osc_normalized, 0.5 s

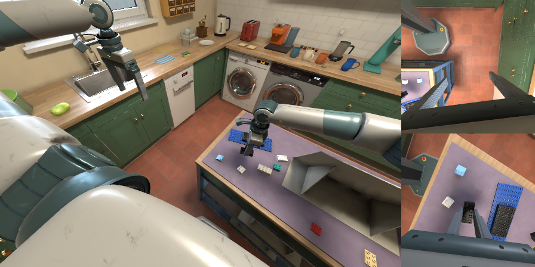R 555 23 949, -1 -1 -100, 98 22 -2, 30. L 400 543 1204, 0 0 -100, 0 100 0, 128. Base. Camera 121 42 1536, 54 32 -78, 51 -86 0

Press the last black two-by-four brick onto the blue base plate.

[0.529, 0.407, -0.033, -0.001, 0.010, -0.033, 0.98, 0.000, 0.000, 0.000, 0.000, 0.000, 0.000, -1.00, 0.000, 0.000, 0.000]
